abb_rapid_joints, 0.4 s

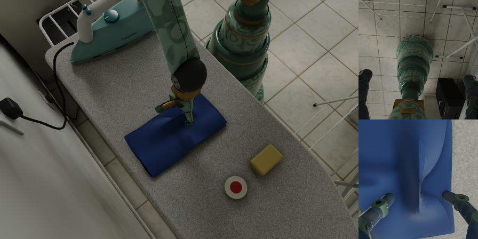R joints 20 120 -60 109 -77 45 2, 197 -491 921, -1 -10 -99, -99 10 0, 45, tips 0 -29 96, 0 28 96. L joints 108 13 -72 91 -75 110 -7, 357 -25 1144, 0 0 -100, 0 -100 0, 83, tips 0 50 96, 0 -49 97. Torso joints 386. Camera 383 -651 1533, -27 23 -94, 63 77 1
T_ROB_R: MoveAbsJ [20.2,119.8,-60.1,109.1,-77.0,44.5,1.8], vmax, fine, tool0;
T_ROB_R: g_MoveTo 45.5;
T_ROB_R: Set_thumb [0.0,-28.7,96.2];
T_ROB_R: Set_index [0.0,27.7,96.3];
T_ROB_L: MoveAbsJ [108.2,13.0,-72.3,90.7,-75.2,110.2,-7.5], vmax, fine, tool0;
T_ROB_L: g_MoveTo 83.2;
T_ROB_L: Set_thumb [0.0,49.7,96.4];
T_ROB_L: Set_index [0.0,-49.3,96.7];
Set_torso [385.8];

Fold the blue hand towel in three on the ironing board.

T_ROB_R: MoveAbsJ [23.2,124.8,-58.2,110.3,-71.8,49.2,-1.9], vmax, fine, tool0;
T_ROB_R: g_MoveTo 45.6;
T_ROB_R: Set_thumb [0.0,-28.6,96.2];
T_ROB_R: Set_index [0.0,27.8,96.2];
